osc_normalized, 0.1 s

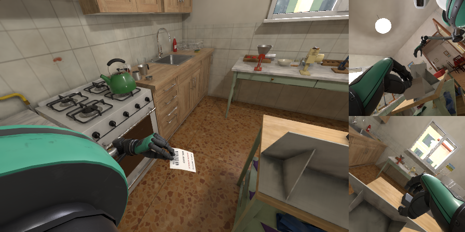R 514 -215 1174, 44 16 -88, 83 31 47, 49, tips 15 15 124, 21 79 126, 4 79 125, -13 80 122, -27 82 109. L 308 279 960, 40 -84 -37, -16 34 -93, 0, tips 15 -42 124, 24 -52 125, 6 -54 125, -10 -42 56, -22 -42 51. Base. Head 41 32. Camera 106 58 1351, 59 55 -59, 65 -76 -6

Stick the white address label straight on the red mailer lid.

[0.000, 0.000, 0.000, 0.000, 0.000, 0.000, -0.03, 0.000, 0.000, 0.000, 0.000, 0.000, 0.000, 0.000, 0.000, 0.000, 0.000, 0.000, 0.000, 0.000, 0.000, 0.000, 0.000, 0.000, 0.000, 0.000, 0.000, 0.000, 1.00, 0.000, 0.000, 0.000, 0.000, 0.000, 0.000, 0.000, 0.000, 0.000, 0.000, 0.000, 0.000, 0.000, 0.000, 0.000, 0.002, -0.094, 0.053, 0.000, 0.000]
